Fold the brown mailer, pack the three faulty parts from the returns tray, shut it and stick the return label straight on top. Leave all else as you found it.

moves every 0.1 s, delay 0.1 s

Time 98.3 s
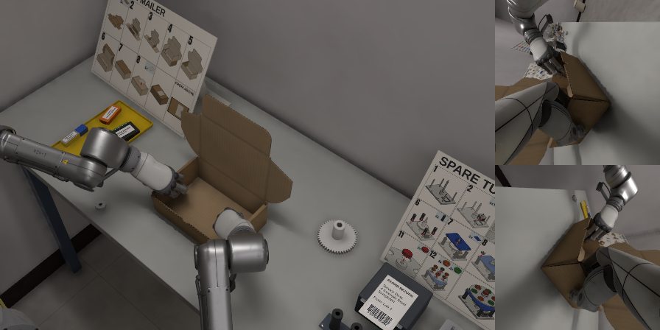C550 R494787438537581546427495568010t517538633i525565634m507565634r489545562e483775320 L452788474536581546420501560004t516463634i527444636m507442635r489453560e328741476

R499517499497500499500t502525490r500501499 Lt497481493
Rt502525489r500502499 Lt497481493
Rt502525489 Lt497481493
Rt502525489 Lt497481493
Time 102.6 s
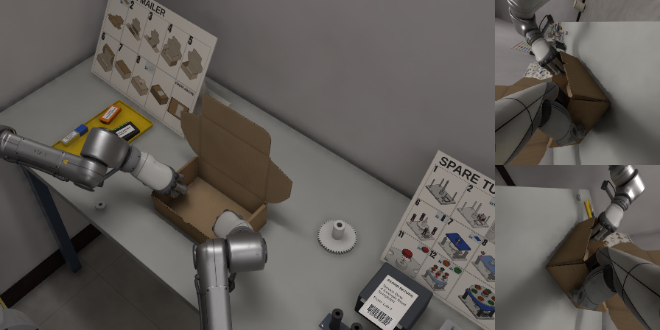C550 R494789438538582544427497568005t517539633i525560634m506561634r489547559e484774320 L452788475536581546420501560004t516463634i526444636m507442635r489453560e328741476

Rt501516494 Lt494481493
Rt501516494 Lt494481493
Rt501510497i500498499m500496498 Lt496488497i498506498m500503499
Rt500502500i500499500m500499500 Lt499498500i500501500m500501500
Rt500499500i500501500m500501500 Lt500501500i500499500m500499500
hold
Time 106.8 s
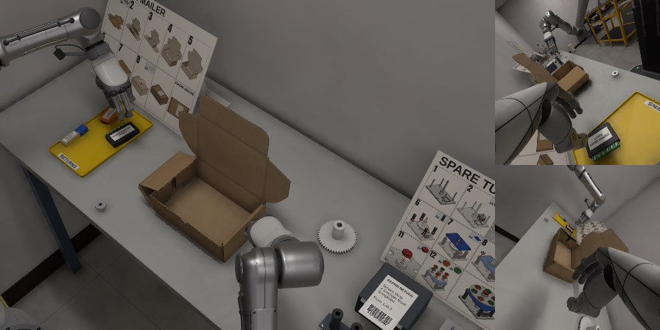C550 R504760413514595528445484582035t514525634i526576635m506577635r489544572e497764310 L415769519511599493433512573048t513481634i525417635m507417635r490456572e331709487

R476514541503492490500e491508534 L524495461491493487500t498511500i500489500m500489500e484509497
R478515540503492490500e491507531 L524494460490493487500e484512496
R480517536503492490500e491507527 L524495459490493486500t499505500e485516495
R484522530505493489500 L524498461491493486500
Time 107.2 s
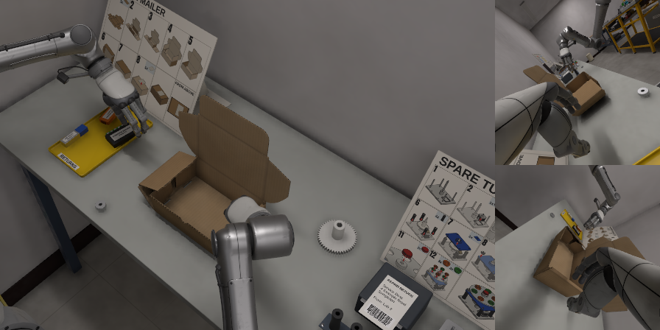C550 R496766429522592532435489575035t514525634i526576635m506577635r489544572e493767323 L425767504528595483430532564066t512490634i525408635m507408635r490456572e323713485

R488528523506495489500 L522502464491493487500i500499500
R493530514505496490500 L522508468491494487500
R496529508505497492500 L522515471491494487500
R498526504504498494500 L521519474492495488500e503532490
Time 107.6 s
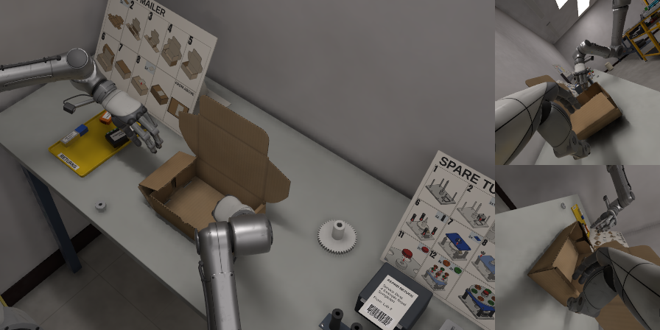C550 R493778437533585540429494570035t514525634i526576635m506577635r489544572e487772324 L435770490546585475433552552067t512491634i525407635m507408635r490456572e320724482

R499523501502499495500 L518518478494496490500
R499520500501499496500 L516516482496498493500
R499519499502499497500 L515515485497499495500
R500512499501500498500 L510510490498500497500
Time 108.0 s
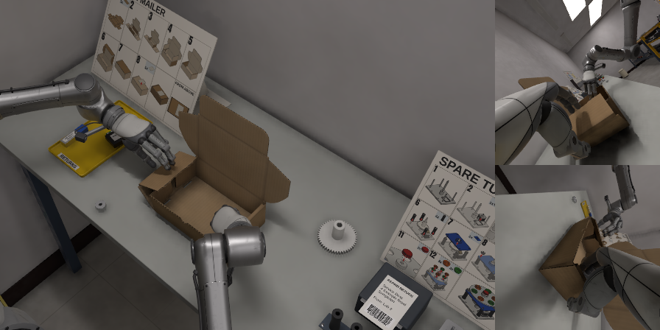C550 R493788438538582544427497569035t514525634i526576635m506577635r489544571e483775321 L444778481557577471438564545068t512491634i525407635m507408635r490456572e322735478

R500504499
R500503498500500500500 L500500499
hold
Rm500499500
R500503499t501504500i500497500m500496500 L501498498
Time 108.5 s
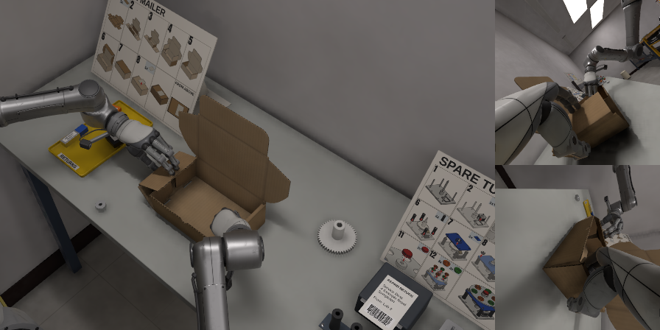C550 R493788438538582543427497569035t514525634i526576635m506577635r489544570e483775321 L444778481557576470438564545068t512491634i525407635m507408635r490456572e323736478

R500504499i500496500m500495500 L502497497
Rt501504500m500495500 L503497496501499501500
R500505499t501503500i500496500m500495500 L503497496
Rt500503500i500496500m500495500 L503497497
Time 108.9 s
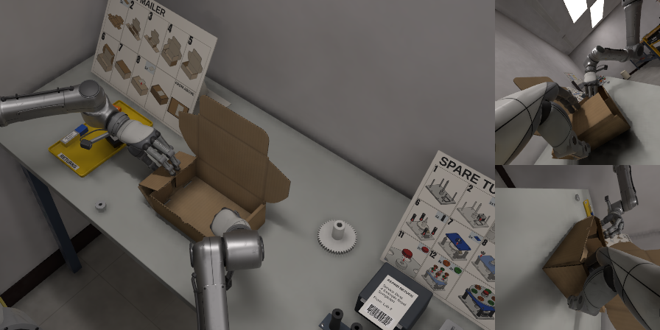C550 R493788439538582544427497569026t515529634i526573635m506571635r489544570e483775321 L445778480557577471437563545068t512491634i525407635m507408635r490456572e324736478

R501506498t500503500i500496500m500495500 L504498497501500501500
R501506498500499500500t500503500i500496500m500495500 L507496494504499503500
Rt500503500i500496500m500495500 L511493490507498504500
Rt501503500i500496500m500495500 L513493487508497505500e507475511
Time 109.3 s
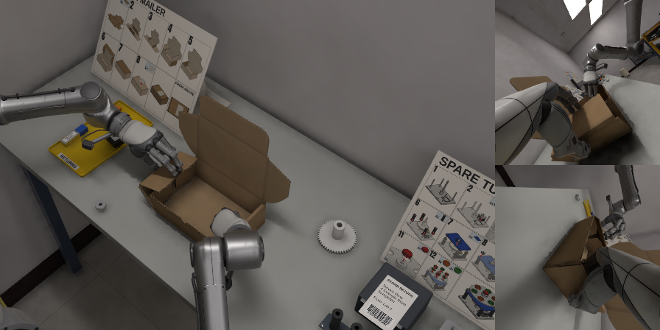C550 R493788439538581544427497568016t516533634i526567635m506564635r489544569e483775321 L448776478554581476434558548068t512492634i525407635m507408635r490456572e325732480

Rt501503500i500496500m500495500 L514494486509497505500t500499500
Rt501504500i500496500m500495500 L513495487509497505500
Rt500499500i500496500m500495500 L512497487509497504500
Ri500496500m501500500 L508498491507498502500
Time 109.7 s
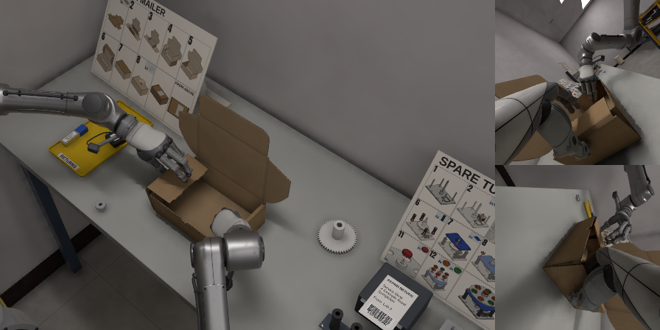C550 R493788439538581544427497568010t516535634i526562635m507559636r489544569e483775321 L453775474549586488428548551069t512492634i525407635m507408635r490456572e329718485

Ri500495500m500500499 Lt500498500
Ri500495500
Rt500501500m500499499 Lt500497500
Rt500506499i499499499m500496499r500500502 Lt500499500i500501500m500501500
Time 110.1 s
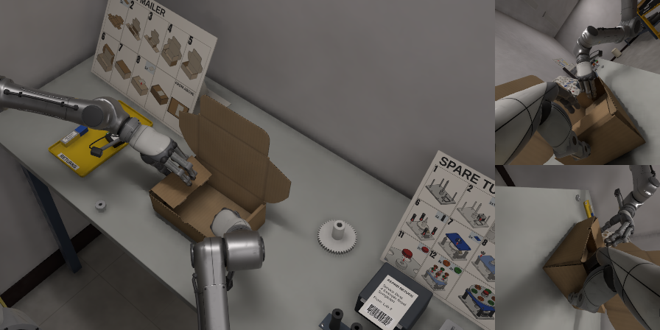C550 R493788439538581544427497568009t516534634i526558636m507560635r489544569e483775321 L454775472548587492427545552069t512492634i525407635m507408635r490456572e330716485

Rt501511497i498497498m500494498r500500499 L500501500503500501500i500505500m500504500
Rt501514496i498495497m499493497r500501497 L499504501507499502500t500501500i500508500m500508500
Rt501513496 L499505501509498501500t500501500i500510500m500510500
Rt501514496i499495498m499494497r500501497 L498505503509496501500t500499500i500511500m500511500e508471505
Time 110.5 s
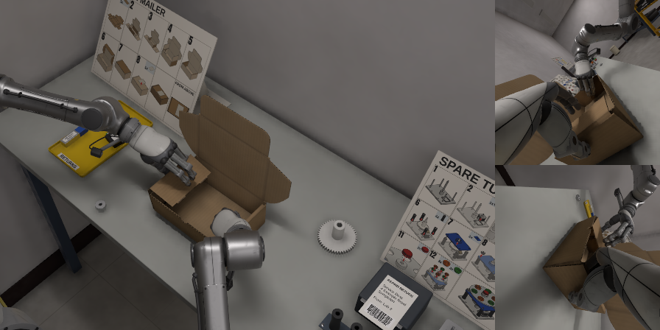C550 R493789439538581544427497568005t516536634i525557634m506557635r489545566e483775321 L454777474547588500426539555062t511493634i525415635m507415635r490456572e331710487

Rt501514496r500501497 L497503499509497501500t500499500i500511500m500511500e506481503
Rt501514496 L497504496509499500500m500511500
Rt500513496m500493497r500501497 L496507496510498500500t500496500i500501500m500500499
Rt500513496 L495511499513496500500t501483499i500506498m500502498r500500497
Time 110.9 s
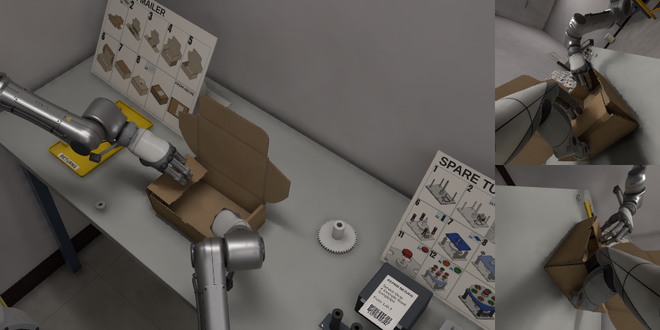C550 R493789439538581544427497568005t516536634i525557635m506558635r489546563e483775321 L453778474546588512424532557052t512493634i525421636m507427635r490456572e328714486

Rt500513496r500500498 L495513501514496501500t500490500i500505499m500498499
Rt500513496 L496515502514497501500t500496500i500508499m500499500r500500497
Rt500513496 L497515502513497501500t499502500
Rt500512496 L498515502511497502500t499502500i500508499
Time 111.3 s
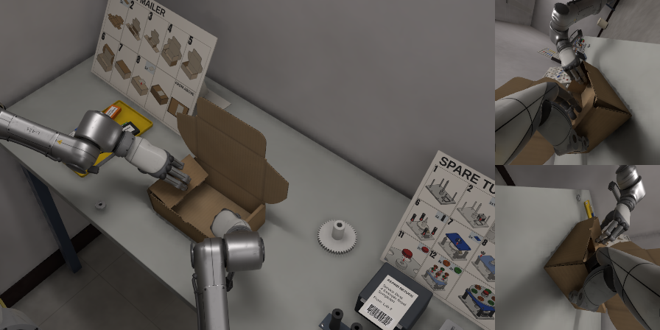C550 R493789439538581545427497568005t516537634i525557635m507558635r489546561e483775321 L452781474546583531422522559046t513482634i525416636m506424634r490456569e324730480

Rt499512496 L499516503509498503500t499501500
Rt499512496 L500509503506499502500t500496500i500511499m500506500
Rt499513497i500496499 Lt500495500i500508500
Rt499513496 Lt500495500i500508500m500505500
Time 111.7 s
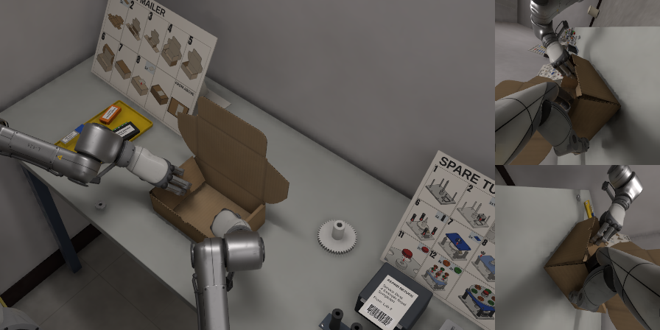C550 R493789439538581544427497568005t516536634i525557635m507558635r489546560e483775320 L451785475543581540420514559039t513481634i526424635m506427635r490456568e324735478

Rt499513496 Lt500494499i499508499m500506499
Rt499512496 Lt500492499i499509498m500507499r500500499
Rt499512496 Lt500492499i499509498m500507499
Rt499512496 Lt500492499i499508499m500507499
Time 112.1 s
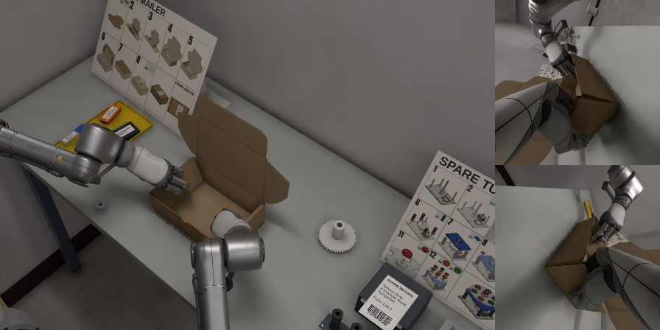C550 R493789439538581544427497568005t516537634i526557635m507558635r489546560e483775320 L451785475543581540420513559027t515474633i525431635m507432634r490456568e324735478

Rt499512496 Lt500492499i499508499m500507499r500500499
Rt499512496 Lt500492498i499508498m500508498
Rt498512496 Lt500492498i499509498m500509498r500499499
Rt498512496 Lt500491498i500508499m499508498r500499499
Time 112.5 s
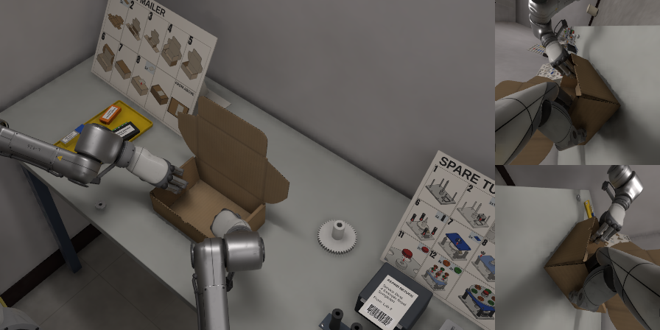C550 R493789439538581544427497568005t516537634i526557635m507558635r489546560e483775320 L451785475543581540420513559012t516466632i525438634m507438634r490456567e324735478

Rt498512496 Lt500491498i500506499m499508497r500499497
Rt498513496 Lt499495499i500503500m499506498
Rt498513496 Lt499496499r500499497
Rt498513496 L500500498501500501500t499497500i500501501m500505499r499499497
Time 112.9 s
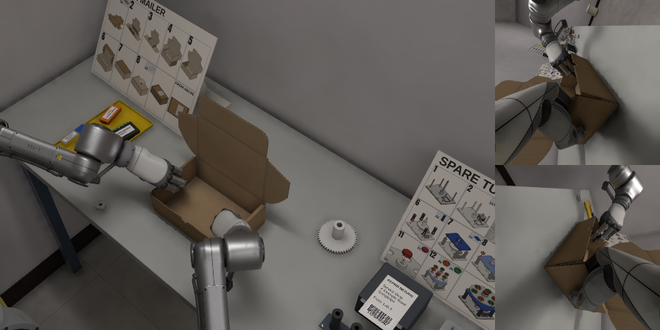C550 R493789439538581544427497568005t516536634i526557635m507558635r489546560e483775320 L451785475543581540420513559006t516465632i525443634m506441634r490455563e324735478

Rt498513496 L498502497502500502500t499497500
Rt498513496 L497503497502500502500t499497500
Rt498512496 L496505497502500503500t499495499i500503499m500506498
Rt498512496 L497506497502500504500t499495499
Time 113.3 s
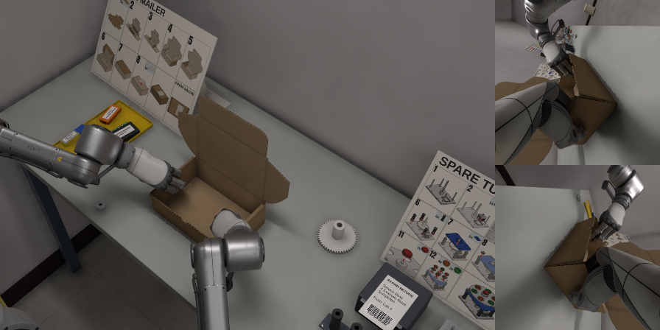C550 R493789439538581544427497568005t516536634i526557635m507558635r489546560e483775320 L451786475541581542420510559007t516465633i525443635m507441635r489454561e325735478

Rt498512496 L498507498503499505500t499495499m500507498
Rt498512496m499492496 L498509499503499505500t499494498i499504499r500499499
Rt498512496 L499510500502500503500t499494498
Rt498512496 L499510501501500502500t499495498
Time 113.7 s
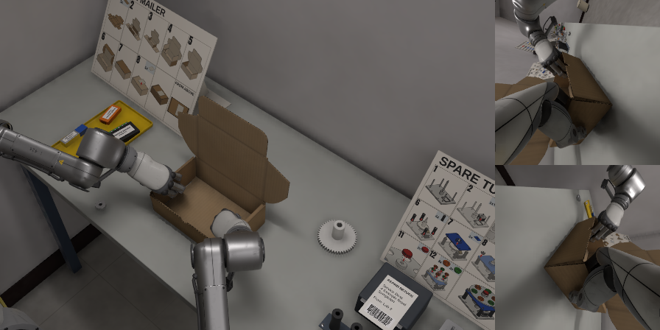C550 R493789439538581545427497568005t516537633i526557635m507558635r489546560e483775320 L450789474536581546420502559005t516465633i525444635m507443636r488453560e327736478

Rt497512496 L498512501t499494499i499503499
Rt497512496 L497514501t499494499
Rt497512496 L497516501t500495499i499504499
Rt497512496 L497517501
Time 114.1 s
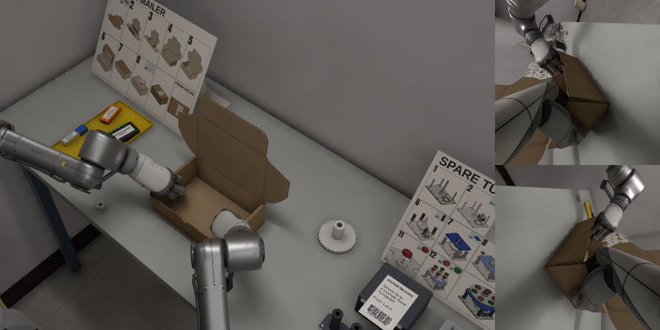C550 R493789439538581545427497568005t516537633i526557635m506558635r489546560e483775321 L451789474536581546420501559006t516466634i525445635m507444635r488453559e328736478

Rt497512496 L496517501
Rt497512496
Rt497512496
Rt497512496
Rt497512496 L496512501t500496499i500501499m500502499r501500501
